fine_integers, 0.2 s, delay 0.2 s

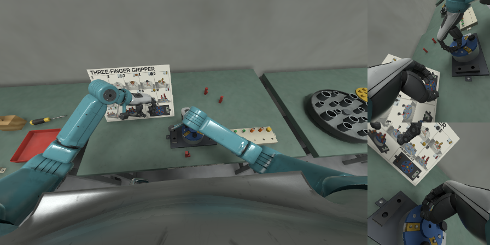R 429 -42 105, 0 1 -100, 100 3 0, 14, tips 15 30 124, 25 58 125, 7 59 125. L 465 139 171, 0 0 -100, -64 76 0, 30, tips 15 -24 124, 24 -70 125, 6 -69 125. Base. Camera 95 -5 651, 53 -4 -85, -8 -100 0
42877,-4234,10531,-21888,-22448,-23,1351,1480,3031,12410,2462,5826,12508,663,5939,12541,46542,13887,17144,-10782,29494,-57,3029,1533,-2407,12439,2387,-6954,12526,643,-6918,12496,0,0,0

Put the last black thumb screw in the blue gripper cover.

42732,-4316,10300,-20418,-23810,35,1896,1429,2713,12422,2488,6158,12529,671,6290,12590,46588,13887,17136,-10782,29494,-61,3029,1525,-2383,12444,2386,-6976,12530,641,-6972,12516,3,5,0
